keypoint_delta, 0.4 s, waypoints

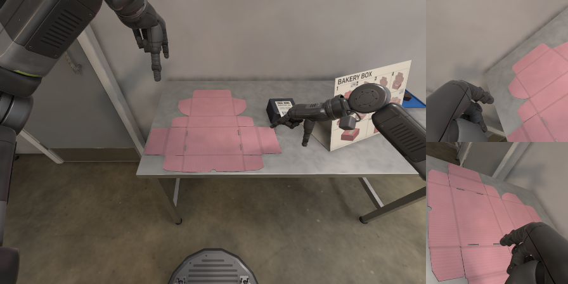R 255 426 395, -14 99 0, -80 -12 59, 72, tips 15 -12 123, 16 106 124, 6 44 75, -10 40 66, -22 39 60. L -128 203 429, 0 100 0, 0 0 -100, 72, tips 15 12 123, 15 -105 124, 6 -44 74, -10 -40 66, -21 -39 60. Base. Head 0 48. Camera 1397, 0 76 65, 100 0 0

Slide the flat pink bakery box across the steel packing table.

R440510505517501529497499494t500500500i500500500m500499501r500500501l501500500 L500501500499501500500501500t500500500i500501501m500500500r500500500l500500500 B500500500 E499499
